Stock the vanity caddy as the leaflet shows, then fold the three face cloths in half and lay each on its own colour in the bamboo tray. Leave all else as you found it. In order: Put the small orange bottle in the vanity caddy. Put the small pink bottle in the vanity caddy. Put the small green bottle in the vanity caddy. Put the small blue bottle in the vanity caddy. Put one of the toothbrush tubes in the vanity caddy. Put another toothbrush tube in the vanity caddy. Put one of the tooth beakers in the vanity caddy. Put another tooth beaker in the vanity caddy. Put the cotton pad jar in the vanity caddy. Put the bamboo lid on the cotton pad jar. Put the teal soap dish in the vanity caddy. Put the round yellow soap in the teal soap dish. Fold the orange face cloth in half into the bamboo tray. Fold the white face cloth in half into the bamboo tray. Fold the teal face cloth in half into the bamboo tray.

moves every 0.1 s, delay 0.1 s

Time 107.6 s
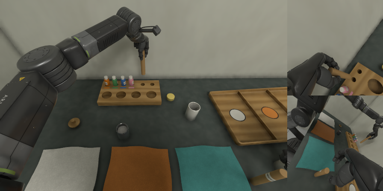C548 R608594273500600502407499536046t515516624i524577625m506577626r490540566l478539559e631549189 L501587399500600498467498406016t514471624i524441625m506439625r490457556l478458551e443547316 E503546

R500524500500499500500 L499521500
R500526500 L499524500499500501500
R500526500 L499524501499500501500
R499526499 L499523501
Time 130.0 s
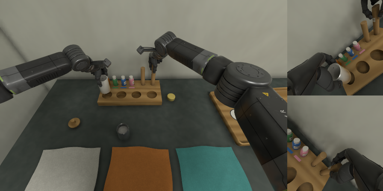C548 R518607399502600499479501598015t515529624i524558625m507561624r490543556l478541551e566555310 L449608376501600498492498400047t515486624i524423626m506423625r490457556l478458551e393556293 E503546

R502500498
hold
hold
hold
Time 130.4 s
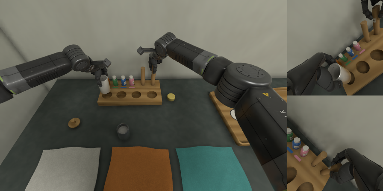C548 R518608399502600499479501598015t515529624i524558625m507561624r490543556l478541551e567555310 L449608376501600498492498400047t515486624i524423626m506423625r490457556l478458551e393556293 E503546

R501500499
R501501499t503519494i498492497m499491496
R500503499
R500504499
R500504498
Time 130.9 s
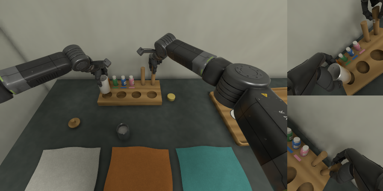C548 R518609399502600499479501598015t516529624i523559625m506561624r490543556l478541551e566556310 L449608376501600498492498400047t515485624i524423626m506423625r490457556l478458551e394556293 E503546

R501504498
R502505498 Lt503476495
R502505499
R501504499
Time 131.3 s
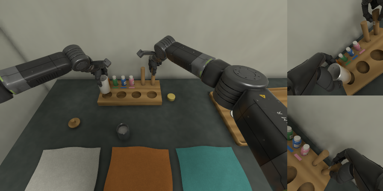C548 R518612399502600499479501598015t516529624i523559625m506561624r490543556l478541551e566557309 L449608376501600498492498400047t515486624i524423626m506423625r490457556l478458551e394556293 E503546

hold
R501500498
hold
hold
hold
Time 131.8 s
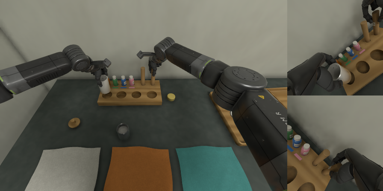C548 R518612399502600499479501598015t516529624i523559625m506561624r490543556l478541551e566558310 L449608376501600498492499400047t516485624i524423626m506423625r490457556l478458551e394556293 E503546

Rt501514496i499493498m500493497
Rt500505499i500498499m500498499
Rt500499500i500501500m500501500
Rt500499500i500501500m500501500
Rt500498500i500502500m500502500
Rt500498500i500502500m500502500
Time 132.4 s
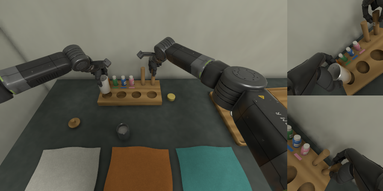C548 R518612399502600499479501598019t515527624i524560625m506563625r490543556l478541551e566558310 L449608376501600498492498400047t516485624i524423626m506423625r490457556l478458551e394557293 E503546

Rt500495500i500508500m500506500r500499501l500499501
Rt500490500i500514500m500512500r500499502l500499504
Rt500492500r500499505l500499503
Ri500508500r500499504l501499506
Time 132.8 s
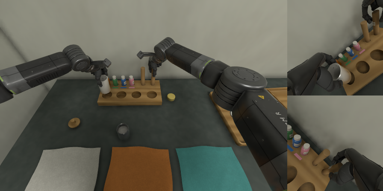C548 R518613399502600499479501598035t515521624i524571625m506571625r490542557l478540553e566558309 L449608376501600498492498400047t516485624i524423626m506423625r490457556l478458551e394556293 E503546

Rm500503501r500499506
Rr500499505l501499504
Rr500499505l500500502
Rr500500502l500500501
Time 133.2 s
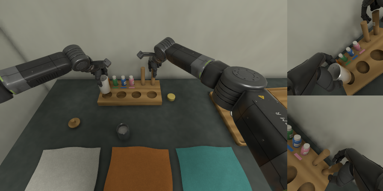C548 R518613399502600499479501598043t515518624i524575625m506576626r490540564l479539559e566558309 L449608376501600498492499400047t516485624i524423626m506423625r490457556l478458551e394556293 E503546

Rr500500501l500500501
Lt501476496m500511498
hold
R501497499
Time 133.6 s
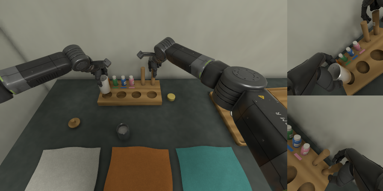C548 R518613399502600499479501598043t515517624i524576625m506576626r490540566l479539560e566558309 L449608376501600498492499400047t515486625i524423626m506423625r490457556l478458551e394556293 E503546

R501485499
R501472499e500484501
R501465499
R501468497
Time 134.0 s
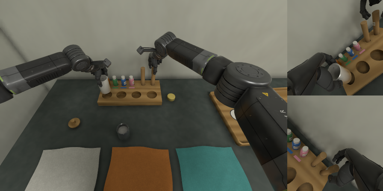C548 R518604399502600499479501598043t515517624i524576625m506576626r490540566l479539560e566553310 L449608376501600498492499400047t515486625i524423626m506423626r490457556l478458551e394557293 E503546

R501480497
hold
R501499499
hold
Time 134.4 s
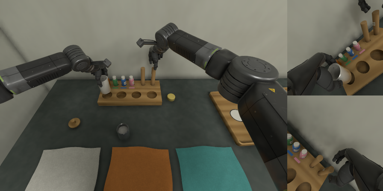C548 R518599399502600499479501598043t515517624i524576625m506576626r490540566l479539560e567550310 L449608376501600498492498400047t515486625i524423626m506423626r490457556l478458551e394557293 E503546

R502498497t500497500i500503501m500503500
R508496491500501500500t500492500i500509501m500508500 L501498498
R515494484500502500500t500486500i500514500m500513500
R523492474500504501500t500485500i500515500m500514500 L501499498
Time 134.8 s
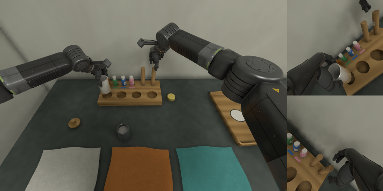C548 R521598396502600499480501598058t515510624i524584626m506584626r490540566l479539560e573550309 L449608376501600498492499400047t515486625i524423626m506423626r490457556l478458551e394557293 E503546

R528491467501504501500e549492488 L502500499
R532491464501504500500 L501501499
R533492464500504500500
R533496464499504500500 L499501498
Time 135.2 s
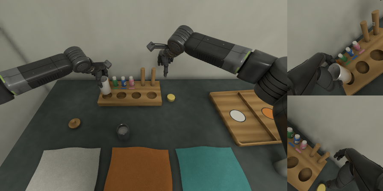C548 R533596383502600501486500599078t515500624i524594626m506593626r490540566l479539560e593548304 L449610377501600498492498400047t515486625i524423626m506423626r490457556l478458551e393557293 E503546

R533497465500504501500 L500500499
R534499466500504501500 L501500499
R535499467499503500500e536497476 L501500499
R536500468499503500500e534497474 L501501498
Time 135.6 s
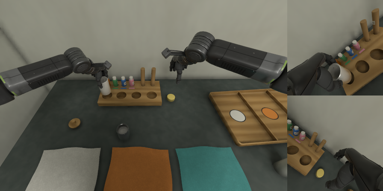C548 R547595369501600501491499600079t515500624i524594626m506593626r490540566l479539560e609547294 L449610376501600498492499400047t515486625i524423626m506423626r490457556l478458551e393557293 E503546

R536501469499503500500e532499472 L500501498
R536499470499503500500 L500499499
R536501469499503500500
R537501468499503500500 L500501499
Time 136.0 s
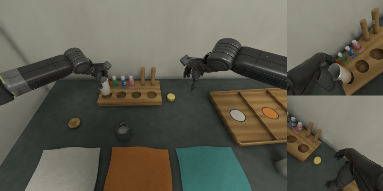C548 R561595357501600501496499600079t515500624i524594626m506593626r490540566l479539560e623547281 L449611376501600498492498400047t515486625i524423626m506423626r490457556l478458551e393558293 E503546

R537501468500503500500 L500500499501500500500
R536500468500503500500 L500501499t500476495i499513497m500511497
R536501468499503500500
R537500469499503500500 L501500499
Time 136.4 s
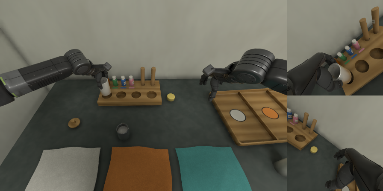C548 R576596344501600501500499600079t515500624i524594626m506593626r490540566l479539560e633548265 L449611376501600499492499400047t514486624i524423625m506423626r490457556l478458551e393558293 E503546

R538501469499503499500 L501501499
R537501469500503500500 L500501498
R535502469500503500500 L499501498
R535501469500503500500 L499501499
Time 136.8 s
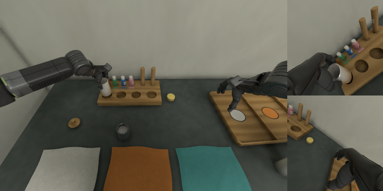C548 R592597332501600501505499600079t515500624i524594626m506593626r490540566l479539560e640549246 L449612376501600499492499400047t514486624i524423625m506423626r490457556l478458551e393559293 E503546

R534500468 Lt503476495
R534500467499503500500 L500501499
R533500467
R534502467500502500500e497503451 L500501499501500500500
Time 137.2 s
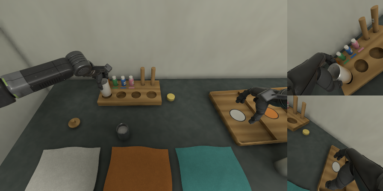C548 R606597319501600500508500600079t515500624i524594626m506593626r490540566l479539560e642549225 L449613376501600499492499400047t515486624i524423625m506423625r490457556l478458551e393559293 E503546

R534504468500502500500e495504451
R534507468 L499501499
R533507469500501500500 L499500500
R532511469 L499503499
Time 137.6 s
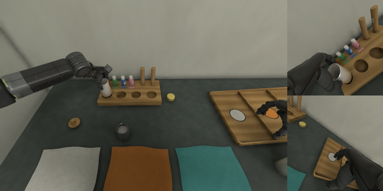C548 R620600306501600500510500599079t515500624i524594626m506593626r490540566l479539560e639550206 L449614376501600500492500400047t515486624i524423625m506423625r490457556l478458551e393560293 E503546

R532510470500502499500
R532511470e486501468 L499500499
R532513469e485502469 L499501500
R532514468500501500500e484501471 L499502500
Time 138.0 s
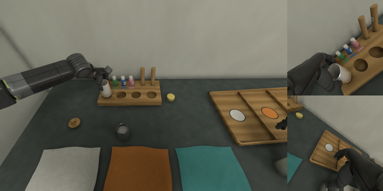C548 R634606294501600501512499599079t515500624i524594626m506593626r490540566l479539560e633550192 L449615376501600500492500400047t515486624i524423625m506423625r490457556l478458551e393560293 E503546

R530514469e485500475
R524511476500502500500e489501483 L499500500
R516507484
R508504492
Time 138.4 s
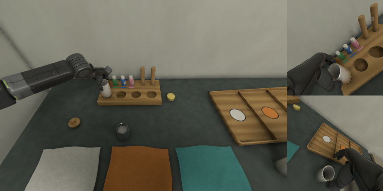C548 R644610284501600501514499599079t515500624i524594626m506593626r490540566l479539560e628550184 L449615376501600500492500400047t515486624i524423625m506423625r490457556l478458551e393560293 E503546

Lt503476495
hold
hold
hold
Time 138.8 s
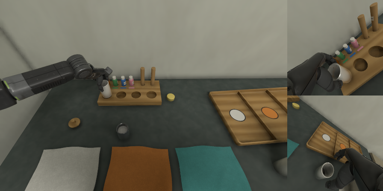C548 R645611283501600500514499599079t515500624i524594626m506593626r490540566l479539560e628550183 L449616376501600500492500400047t516486624i524423625m506423625r490457556l478458551e393560293 E503546

hold
R498499502 L499499501
R497499502 L498500502
hold
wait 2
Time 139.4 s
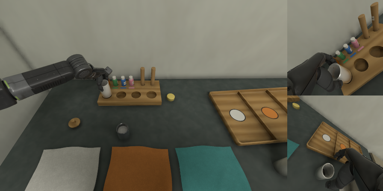C548 R645611283501600500514499599079t515500624i524594626m506593626r490540566l479539560e628550183 L448616377501600500492500400047t516486624i524423625m506423625r490457556l478458551e393560293 E503546

L499500500
L498501500
hold
hold
hold
